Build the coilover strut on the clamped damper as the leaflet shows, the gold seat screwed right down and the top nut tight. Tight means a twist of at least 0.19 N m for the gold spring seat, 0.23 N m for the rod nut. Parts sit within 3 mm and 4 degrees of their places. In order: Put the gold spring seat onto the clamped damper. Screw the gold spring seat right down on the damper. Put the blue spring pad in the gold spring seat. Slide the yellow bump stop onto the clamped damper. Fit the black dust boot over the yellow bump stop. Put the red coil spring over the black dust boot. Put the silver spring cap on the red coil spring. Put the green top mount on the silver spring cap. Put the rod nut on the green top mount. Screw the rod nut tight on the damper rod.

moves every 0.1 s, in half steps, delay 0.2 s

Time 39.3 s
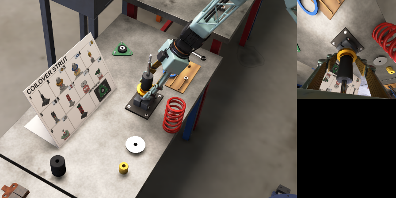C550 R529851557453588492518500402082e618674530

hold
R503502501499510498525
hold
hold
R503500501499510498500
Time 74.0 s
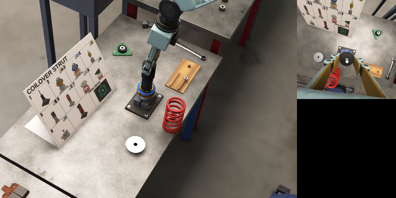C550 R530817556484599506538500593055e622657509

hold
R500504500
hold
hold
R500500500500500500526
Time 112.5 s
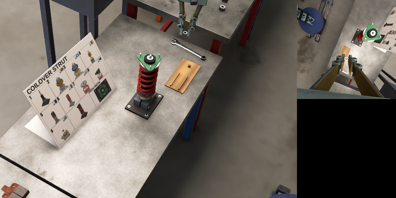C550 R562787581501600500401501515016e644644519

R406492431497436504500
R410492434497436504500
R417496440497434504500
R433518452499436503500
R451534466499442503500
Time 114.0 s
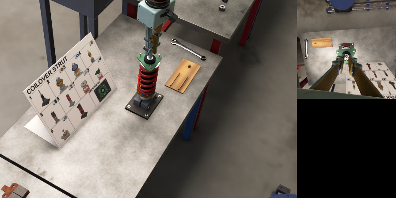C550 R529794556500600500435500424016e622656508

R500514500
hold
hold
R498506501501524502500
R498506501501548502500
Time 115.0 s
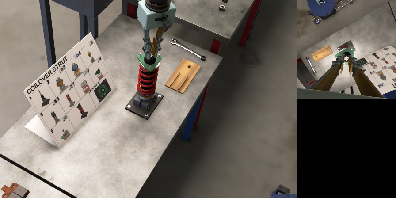C550 R529797556500600500404500472016e622657508

R500506500500586500500
R500506500498586501500
R500506500498586501500
R500506500500586500500
R500506500500586500500
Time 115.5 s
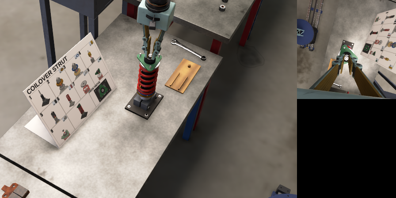C550 R529797556500600500408500540016e622657508

R500506500500586500500
R500504500500586500500
R500506500500586500500
R501506502500586500500
R501506502498584501500
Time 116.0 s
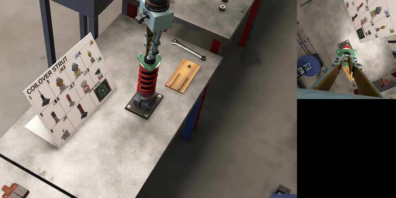C550 R529797556500600501462499593016e621657508

R500506500498584501500
R500506500500584500500
R500506500499586498500
R501506502500588500500
R501506502500588500500
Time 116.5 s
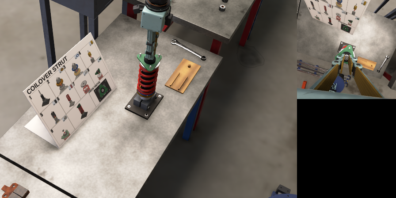C550 R529797557500600501537500593016e622657508

R501506502500586500500
R501506502500584500500
R501506502500584500500
R501506502500584500500
R501506502500586500500
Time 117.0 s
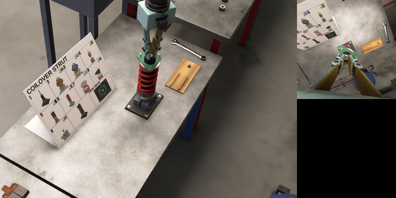C550 R529797557500600501591500540016e621657509

R501506502500588500500
R502506504500588500500
R502506504500586500500
R501506502500586500500
R501506502500586500500
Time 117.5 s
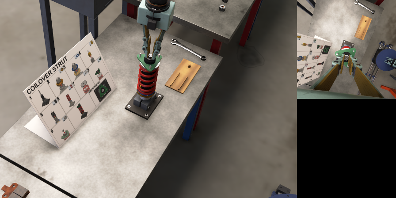C550 R529797557500600500594500465016e621657509

R503506501500584500500
R503506501500582500500
R503506501501584502500
R503506501500586500500
R503504501500586500500
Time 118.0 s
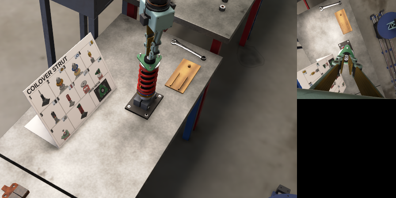C550 R529797557500600500544500410016e622657509

R503504501499576498500
R503504501500564500500
R503504501500542500500
hold
hold
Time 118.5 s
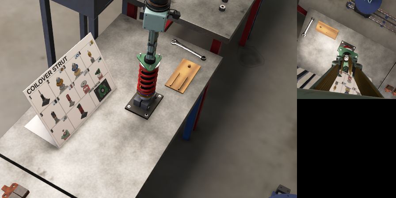C550 R529797557499600500478500402016e622657509

hold
R503504501499500498515
hold
hold
hold
hold
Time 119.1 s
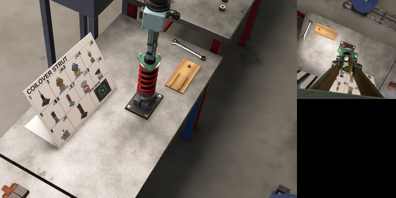C550 R530798557500600500475499403023e622657509

hold
R498500501500492500500
R498502501500470500500
R498502501500446500500
R498500501500428500500
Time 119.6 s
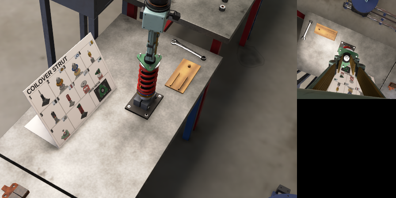C550 R530798557500600499477499403031e622657509

R500500500500418500500
R500500500500416500500
R499502498500416500500
R499500498500416500500
R500500500500416500500
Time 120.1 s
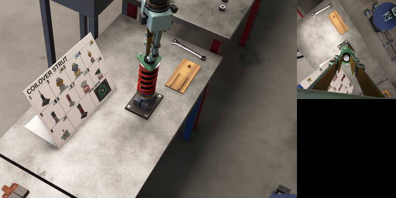C550 R529798557500600500539499408031e621657509

R500500500501416502500
R498500501500416500500
R499500498500416500500
R500500500500416500500
R502500499500416500500
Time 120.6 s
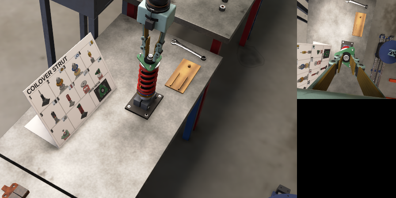C550 R529798557500600500592500461031e621657509

R500500500500416500500
R500500500500416500500
R500498500500418500500
R500498500500418500500
R500502500500416500500
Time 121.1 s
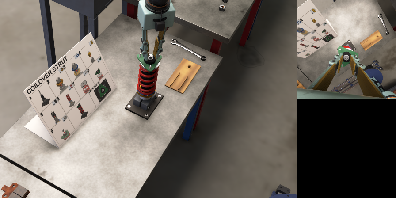C550 R529798557500600500593500537031e621657509

R500500500500416500500
R501500502500416500500
R501500502500416500500
R501500502500416500500
R500500500500416500500
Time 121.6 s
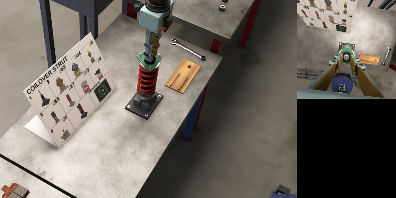C550 R529798557500600500542500591031e621657509

R500500500500416500500
R500500500500416500500
R500500500500416500500
R500500500500416500500
R498500501500416500500
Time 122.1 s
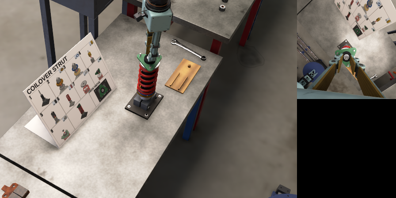C550 R529798557500600500467500594031e621657509

R498500501501416502500
R500500500501416502500
R502498499500418500500
R501500497500416500500
R499502498500418500500
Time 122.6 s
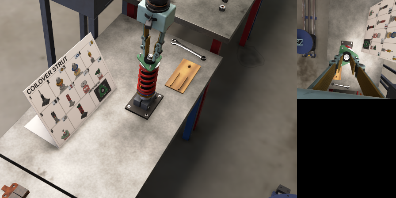C550 R529798557499600500410500544031e621657509

R500500500500428500500
R500500500500442500500
R500500500500468500500
R500498500500488500469
hold
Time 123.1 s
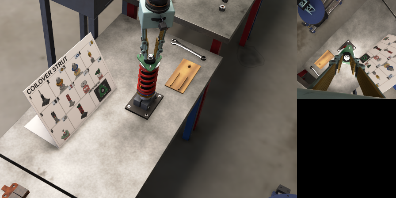C550 R529798557500600500403500475031e621657509

hold
hold
hold
hold
R501500502500506500500
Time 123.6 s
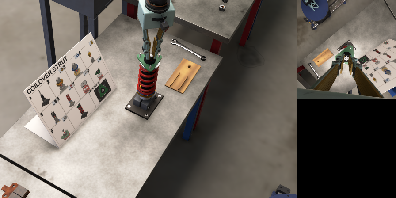C550 R529798557500600500404500473016e621657509

R501500502500528500500
R501500502500550500500
R500502500500570500500
R500502500500580500500
R503502501500584500500
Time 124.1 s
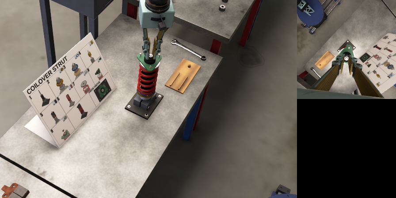C550 R529798557500600500400500491016e621657509

R503502501500584500500
R501502502500584500500
R501502502499584498500
R501502502499584498500
R501502502500584500500
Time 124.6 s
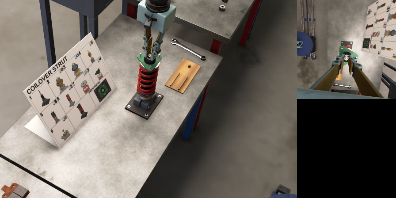C550 R529798557499600500421499561016e622657509

R501500502500586500500
R501500502500586500500
R502502504499584498500
R502502504500584500500
R502502504500584500500
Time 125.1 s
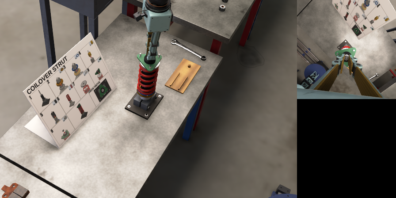C550 R529798557499600500487500599016e622657509

R501502502502584499500
R501502502499584498500
R501502502500584500500
R501502502500584500500
R501502502500584500500
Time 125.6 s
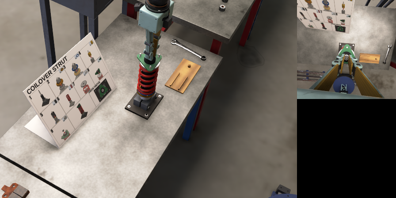C550 R529798557500600500565500576016e621657509

R502502504500584500500
R501502502500584500500
R501502502500584500500
R501502502500586500500
R502500504500586500500
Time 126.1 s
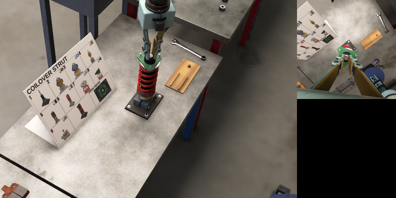C550 R529798557500600500598500517016e621657509

R502500504500584500500
R502500504500584500500
R501502502500584500500
R501502502500584500500
R501502502500584500500
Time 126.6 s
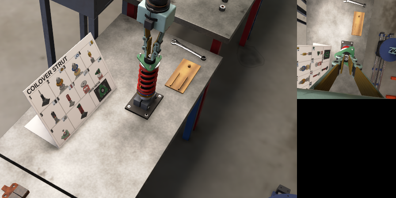C550 R529798557500600500583500444016e621657509

R501502502500584500500
R501502502500584500500
R501502502500582500500
R501502502500576500500
R501502502500564500500
